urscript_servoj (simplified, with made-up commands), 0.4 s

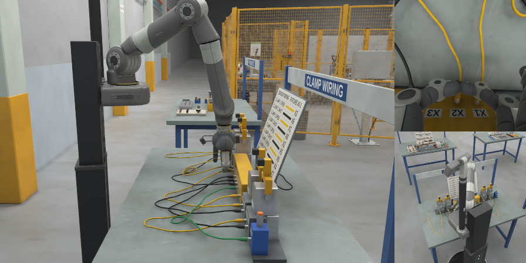R joints 40 55 11 115 -23 13 -98, 466 -200 900, 5 8 -100, 16 98 9, 0, tips 0 -12 157, 30 110 168, 0 7 159, -30 115 165. Torso joints 971. Base. Camera 60 -1640 1409, 19 96 -22, 98 -19 0
servoj([0.6985, 0.9543, 0.1990, 2.0078, -0.3974, 0.2321, -1.7188])
rq_move(255)
set_thumb([0.000, -0.012, 0.157])
set_index([0.030, 0.110, 0.168])
set_middle([0.000, 0.007, 0.159])
set_ring([-0.030, 0.115, 0.165])
set_torso([0.971])
set_base([0.000, 0.000, 0.0000])

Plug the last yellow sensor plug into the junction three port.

servoj([0.6951, 0.9582, 0.2036, 1.9906, -0.3997, 0.2479, -1.7214])
set_thumb([0.000, -0.009, 0.156])
set_index([0.030, 0.115, 0.164])
set_middle([0.000, 0.004, 0.158])
set_ring([-0.030, 0.119, 0.162])
set_base([0.000, 0.000, 0.0003])
